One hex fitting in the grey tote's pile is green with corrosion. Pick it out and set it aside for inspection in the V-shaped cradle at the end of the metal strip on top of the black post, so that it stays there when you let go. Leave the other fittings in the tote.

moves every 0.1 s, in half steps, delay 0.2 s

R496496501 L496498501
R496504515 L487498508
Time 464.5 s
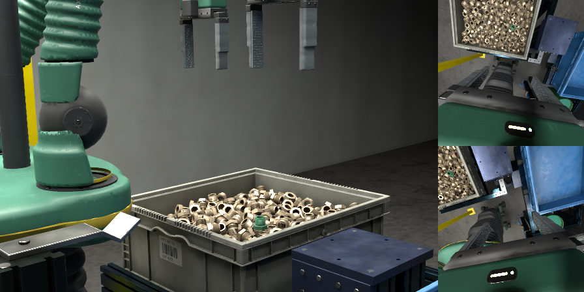C510 R526514507500600500563500422110e449454497 L492518587500600500563500422110e415462579

R495516535500498500500 L472496520
R494532557 L453496539
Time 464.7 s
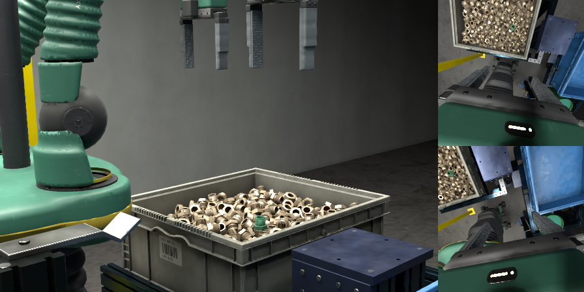C510 R526515508500600500563500422110e449454498 L491518588500600500563500422110e414462579

R490542576500496500493 L437500555
R490546586500494498500 L422498567
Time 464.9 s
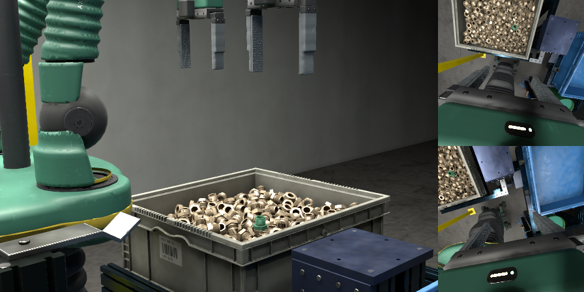C510 R526518513499600500563500423110e449454498 L487518591500600500563500422110e410460580

R490548590500494498495 L415494572
R492548592502494500500 L414492568
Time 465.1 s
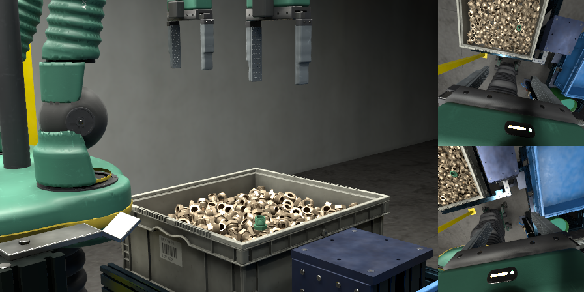C510 R526523522500600500565500424103e450454500 L480518598500600500563500422110e403458580

R494550592502494500494 L420494563
R494552592502492500500 L434496551
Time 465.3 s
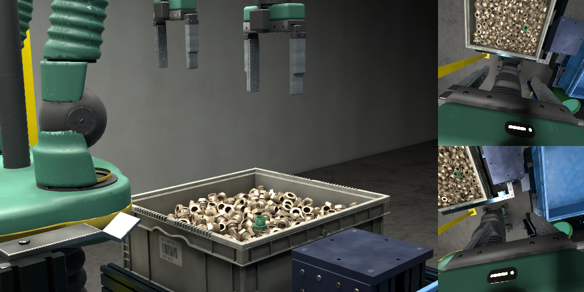C510 R525529532499600499566500425098e453454502 L471518605501600500563499422110e397456580

R494554592502492498495 L453500539
R492554592502492498500 L471500524
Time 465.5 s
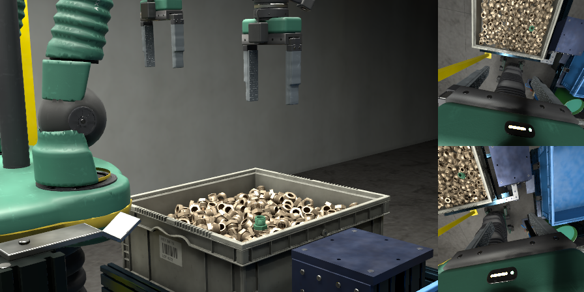C510 R524535541499600499568500427092e456455506 L464518611501600500563499422110e392455579

R491552594502492500494
R491550596502492500500
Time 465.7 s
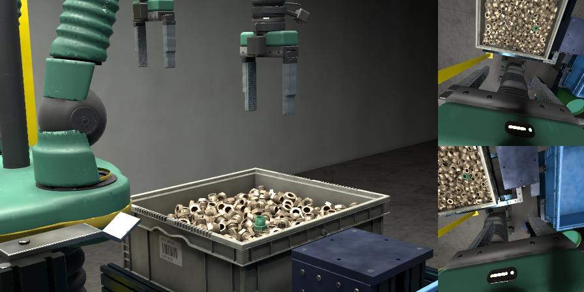C510 R524541551500600499570500429087e459457510 L461518614500600500562500422110e390454579

R495550594502492500494
R494552592502490498500
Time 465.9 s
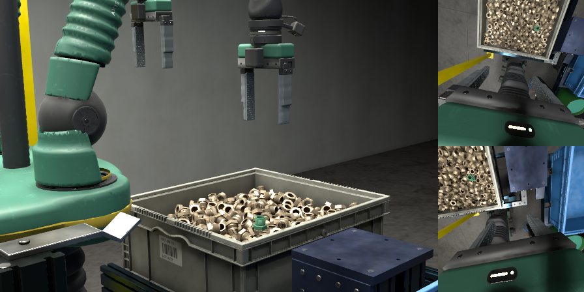C510 R523546561499600499572500431081e463459515 L460518614500600500563500422110e390454579

R494556592502490498495
R492558592502492500500
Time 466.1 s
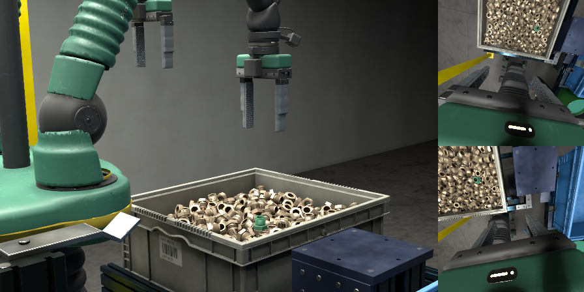C510 R523552571499600499575500433075e467462520 L460518614500600500563500422110e390454579

R497558593502492500494
R498558589502492498500
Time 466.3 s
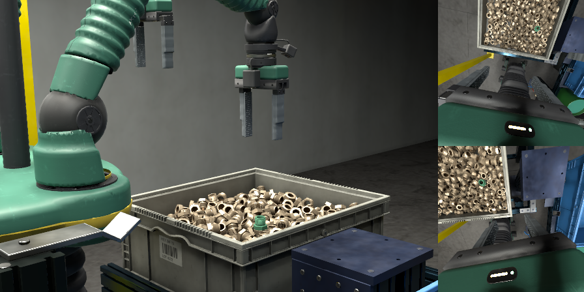C510 R522558580499600499577500436070e470466527 L460518614500600500563500422110e390454579

R497560585502492498496
R495560585502492498500
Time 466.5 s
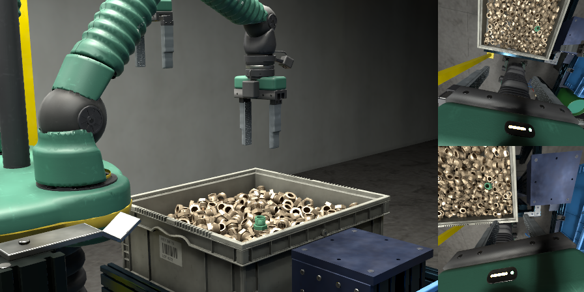C510 R522565590499600499578500438064e474472534 L460518614500600500563500422110e390454579

R494558586502492498500
R495562583502492500500
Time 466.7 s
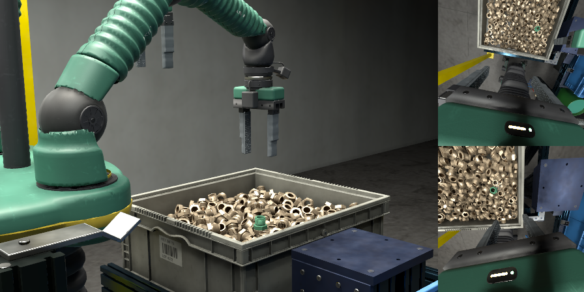C510 R521571599499600499580500440060e476478540 L460518614500600500563500422110e390454579

R497568579502494500500
R498574573502496498500
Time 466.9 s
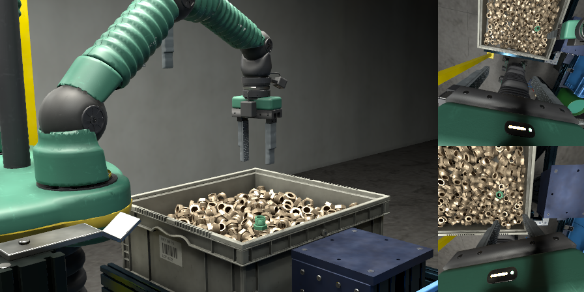C510 R520578608499600499582500442060e478486547 L460518614500600500563500422110e390454579

R499576567504494497500
R501568550
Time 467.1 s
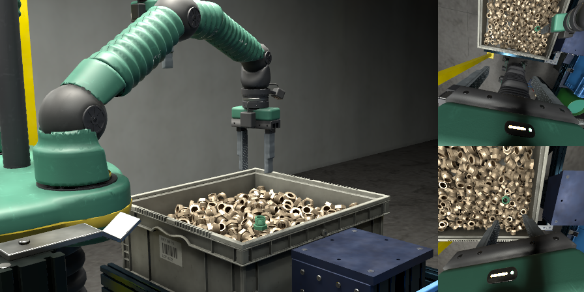C510 R520586616499600499583500444060e480495553 L460518614500600500563500422110e390454579

R504556530
R504536512502498498500
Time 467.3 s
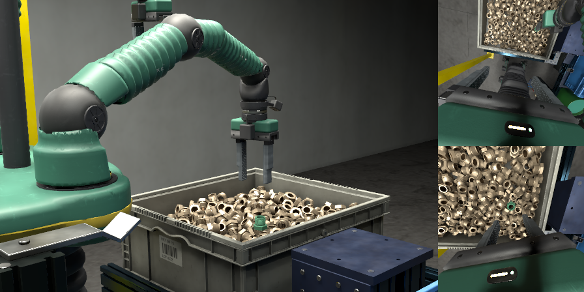C510 R520594622499600499584500445060e480504558 L460518615500600500563500422110e390454579

R502514502
hold
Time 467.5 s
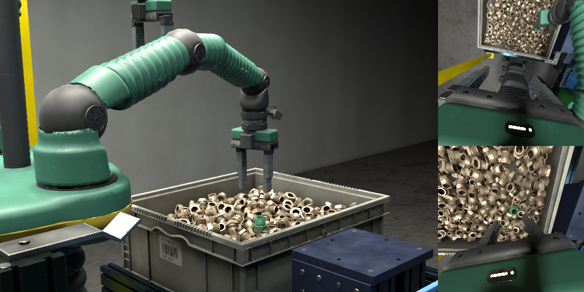C510 R520598624500600499584500446060e481509559 L460518615500600500563500422110e390454579

hold
hold
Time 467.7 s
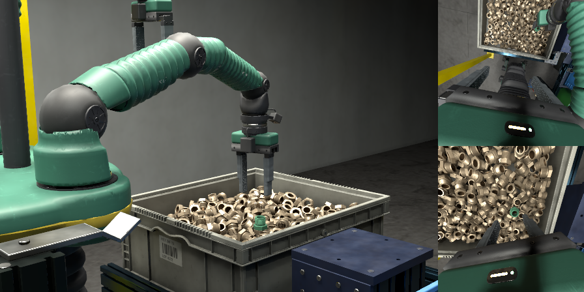C510 R520599624500600500584500446060e481509559 L460518614500600500563500422110e390454579

hold
hold
R499494496 L497496496
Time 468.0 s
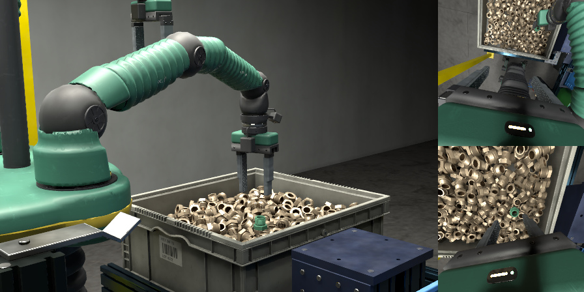C510 R520599624500600500584500446060e481509559 L460518614500600500563500422110e390454579

hold
hold
L499496496
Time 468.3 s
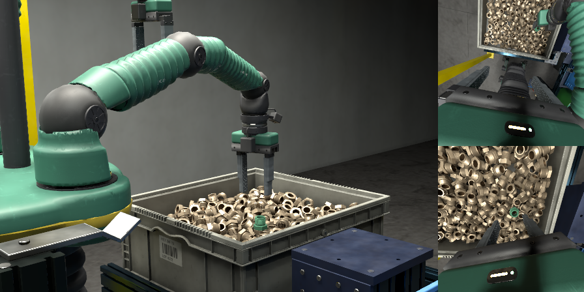C510 R521598624500600500584500446060e481509559 L460518614500600500563500422110e390454579

hold
hold
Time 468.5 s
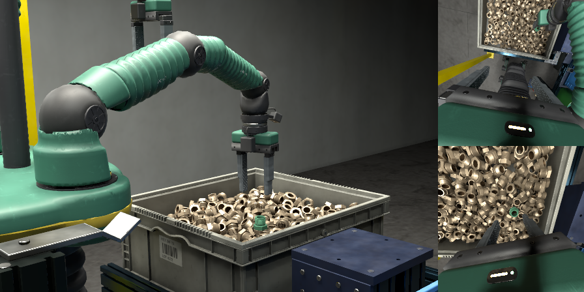C510 R520598624500600500584500446060e481509559 L460518614500600500563500422110e390454579

R505518491500500500492
R511540488500500500480
R511556488
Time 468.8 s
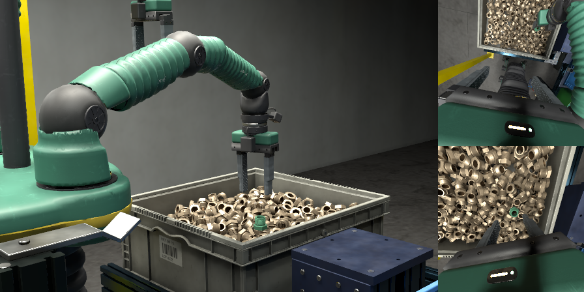C510 R521598624500600500584500446060e481509559 L460518614500600500563500422110e390454579

R509560491502500502500
R505554493
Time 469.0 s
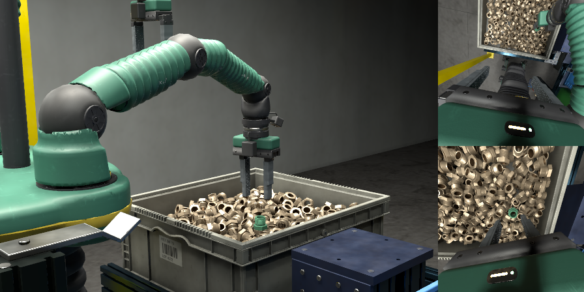C510 R522604622500600500584500446040e482513559 L460518614500600500563500422110e390454579

R499542496
R498528498
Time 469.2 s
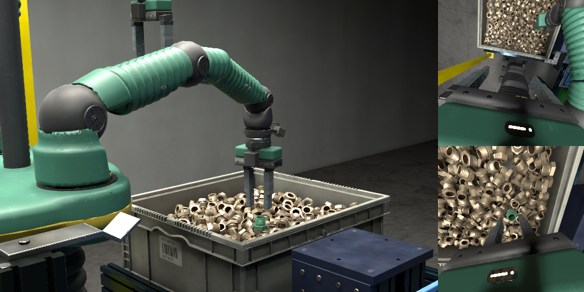C510 R523611622499600500584501446040e484516559 L460518614500600500563500422110e390454579

R498520498
R498510498
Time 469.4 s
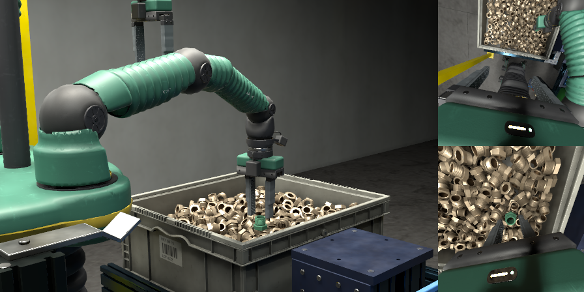C510 R523615622499600500584501446040e484518560 L460518614500600500563500422110e390454579

R497506496
hold
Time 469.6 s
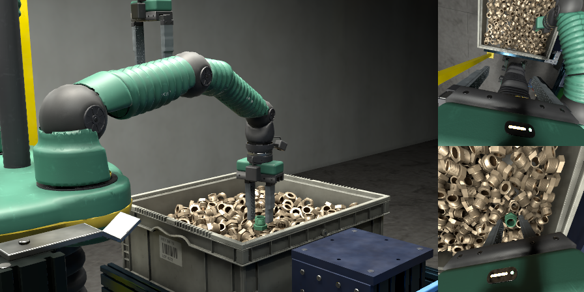C510 R523617622499600500584501446040e484520560 L460518614500600500563500422110e390454579

hold
hold
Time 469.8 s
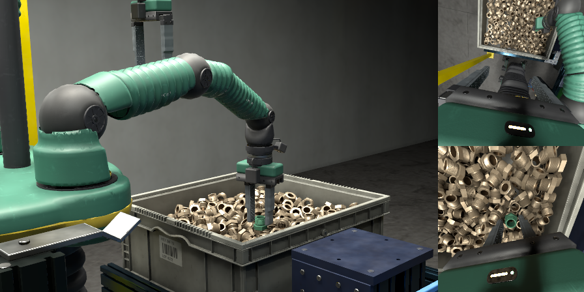C510 R523618622499600500584501446040e484520560 L460518614500600500563500422110e390454579

R498496498500500500460
hold
hold
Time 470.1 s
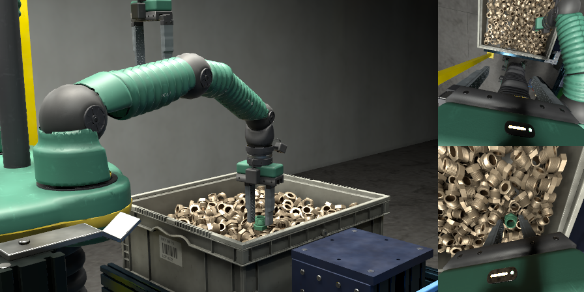C510 R523618621499600500584501446040e484520560 L460518614500600500563500422110e390454579

hold
hold
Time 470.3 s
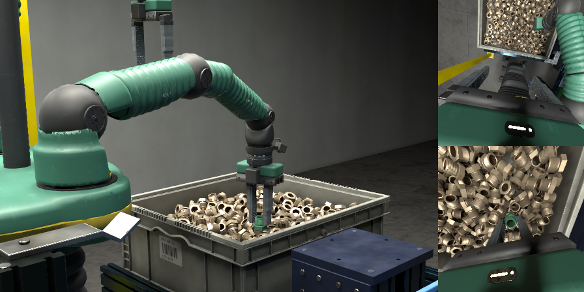C510 R523618622499600500584501446026e484520560 L460518614500600500563500422110e390454579

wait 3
R497490496
R495476497
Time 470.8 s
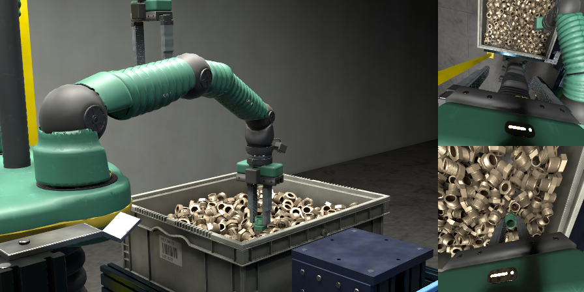C510 R523618622499600500584501446026e484520560 L460518614500600500563500422110e390454579

R497452496
R501426494
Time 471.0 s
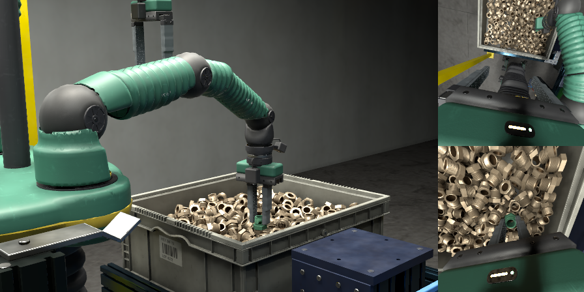C510 R523616621499600500584501446026e484518560 L460518614500600500563500422110e390454579

R508406487
R515398476
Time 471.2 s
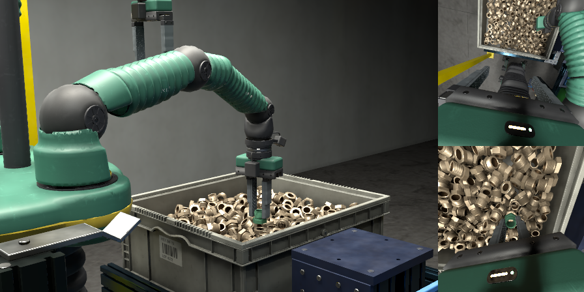C510 R523609621499600501584501446026e483513559 L460518614500600500563500422110e390454579

R520406471
R522426467
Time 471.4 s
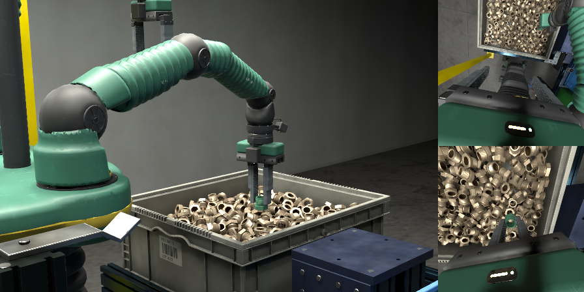C510 R524599619500600501584501446026e483506556 L460518614500600500563500422110e390454579

R514454472
R508478485
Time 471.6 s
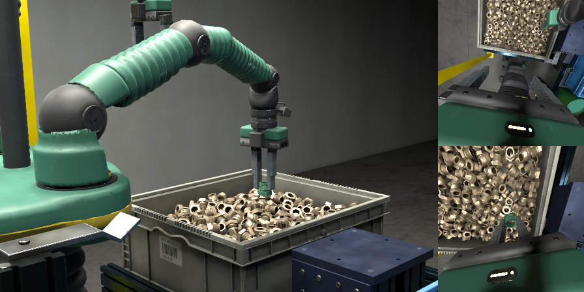C510 R527591616499600501584501446026e484501554 L460518614500600500563500422110e390454579

hold
hold
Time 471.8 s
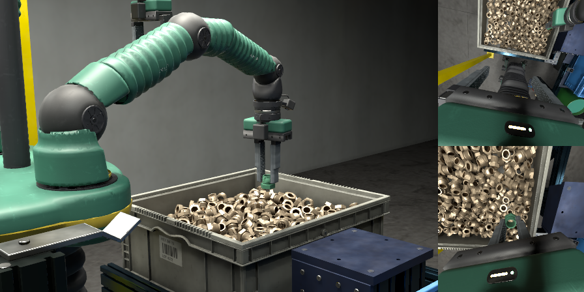C510 R528589615499600501584501446026e484500553 L460518614500600500563500422110e390454579

hold
hold
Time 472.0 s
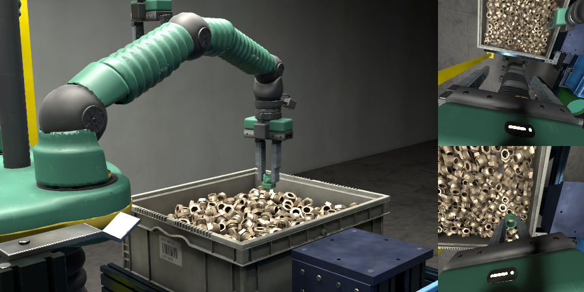C510 R528589615499600500584501446026e484500553 L460518614500600500563500422110e390454579

hold
R496496499
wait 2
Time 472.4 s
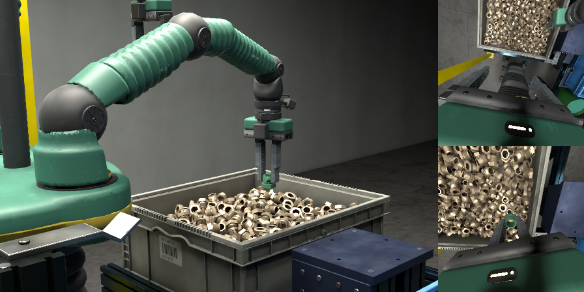C510 R528589615499600500584501446026e484500553 L460518614500600500563500422110e390454579

hold
R511482476500504500500
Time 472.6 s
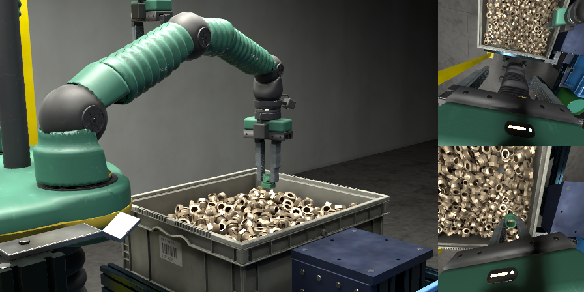C510 R528589615499600500584501446026e484500553 L460518614500600500563500422110e390454579

R528466452500506500500
R539452434500510500500
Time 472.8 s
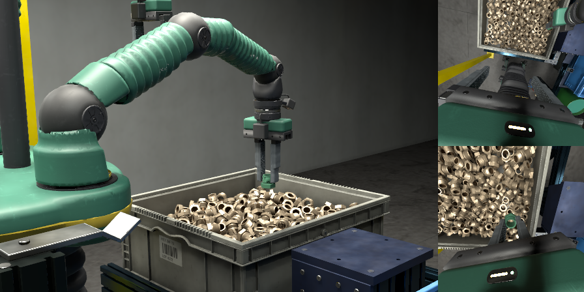C510 R528589615499600500584501446026e484498552 L460518614500600500563500422110e390454579

R546444423500512500500
R547442415500514500500
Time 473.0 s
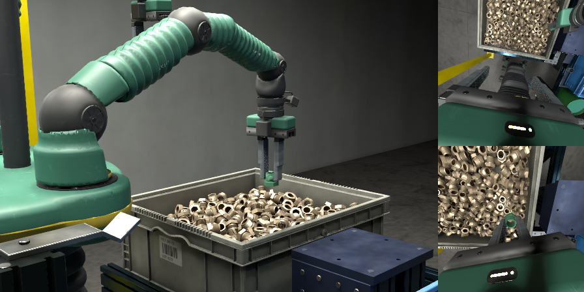C510 R531585609499600501582501443026e485494548 L460518614500600500563500422110e390454579

R544444409500514500500
R538444406498516500500
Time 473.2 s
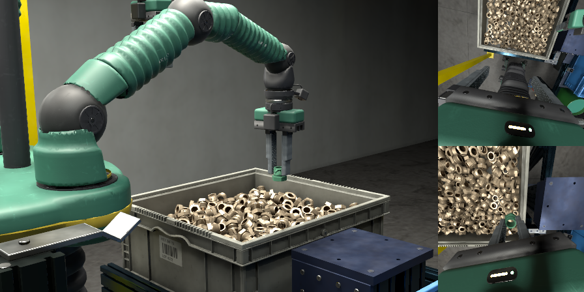C510 R536579601500600501580501440026e486488542 L460518614500600500563500422110e390454579

R535444404498518500500
R529444405498518500500
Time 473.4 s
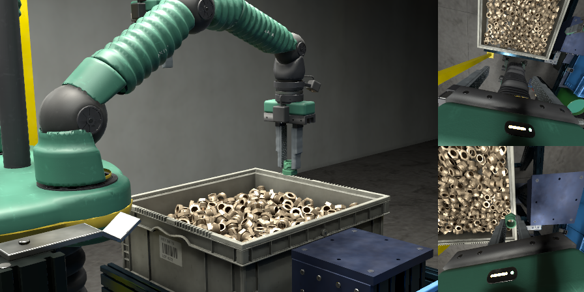C510 R541574592500600501576501436026e486483537 L460518614500600500563500422110e390454579

R525446404500520500500
R523448400500520500500
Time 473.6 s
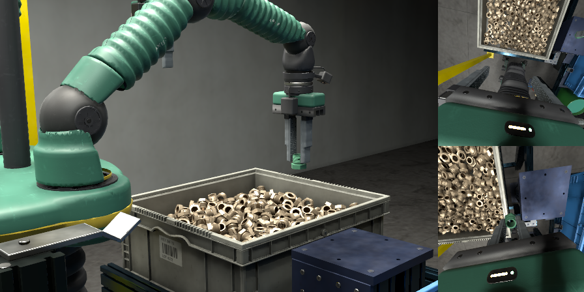C510 R545568582500600501572501430026e486479532 L460518614500600500563500422110e390454579

R522448398498520500500
R520448398498522500500
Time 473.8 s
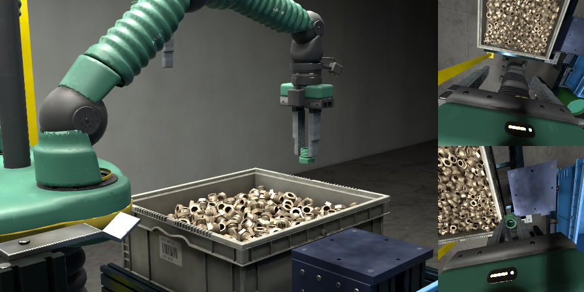C510 R548563572500600501567501425026e484474526 L460518614500600500563500422110e390454579

R518446397498524500500
R512446397500524500500
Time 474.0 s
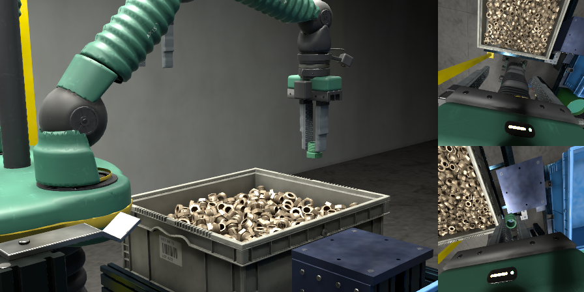C510 R550558561500600501561501421026e483471521 L460518614500600500563500422110e390454579

R508448398500524500500
R504456397500524500500
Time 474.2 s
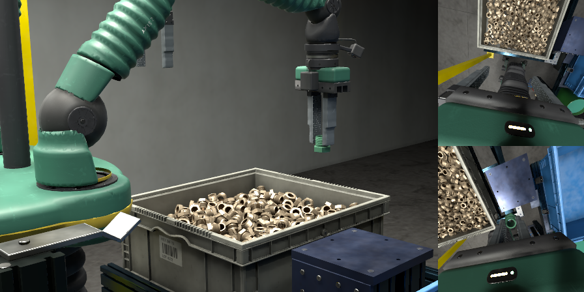C510 R552553550500600501554501416026e481468516 L460518614500600500563500422110e390454579

R502462395498524500500
R494464394498524502500
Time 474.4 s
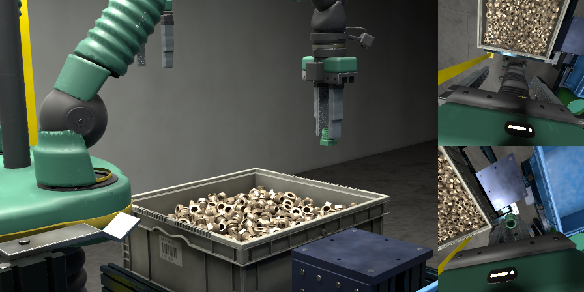C510 R553548540500600501546501411026e479466512 L460518614500600500563500422110e390454579

R487462393498524500500
R481462394500526500500
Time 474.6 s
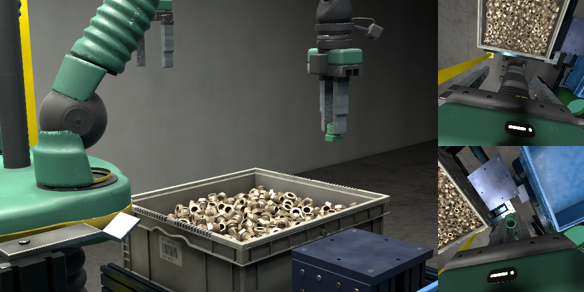C510 R554544529500600501538501408026e477464508 L460518614500600500563500422110e390454579

R476462396500526500500
R470464397498526500500
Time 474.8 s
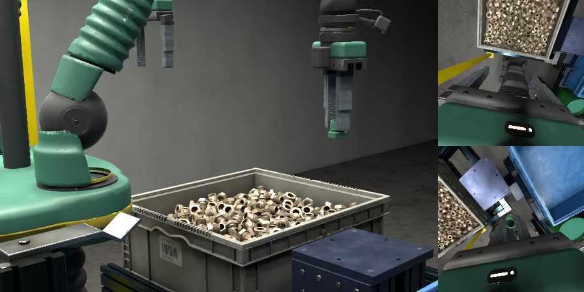C510 R552541517500600501530501405026e474461505 L461518614500600500563500422110e390454579

R468468397498526500500
R466472396500524500500
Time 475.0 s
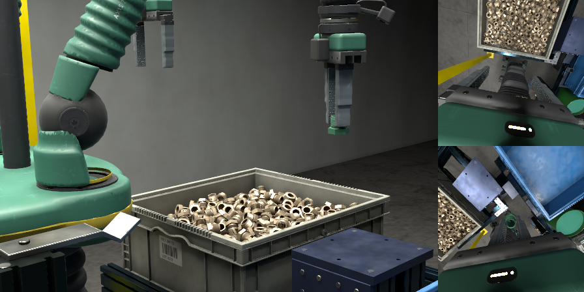C510 R550537506500600501521501402026e471460502 L460518614500600500563500422110e390454579

R459476393500524502500
R451478394498524502500
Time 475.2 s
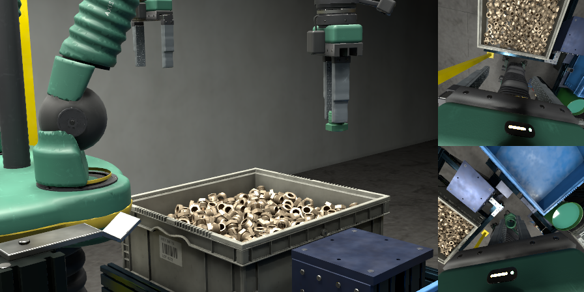C510 R547535495501600501511501401026e468458499 L460518614500600500563500422110e390454579

R444482397498526500500
R436486404498524500500
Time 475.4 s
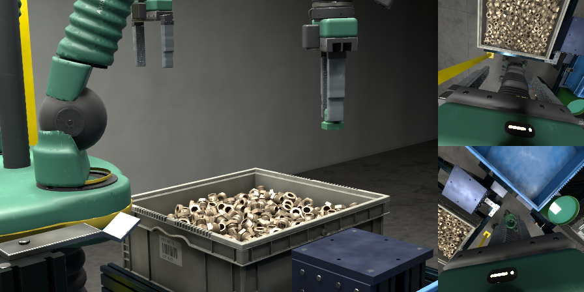C510 R543533484500600502503502400026e465457496 L461518614500600500563500422110e390454579

R431490408500524500500
R428492413500524500500
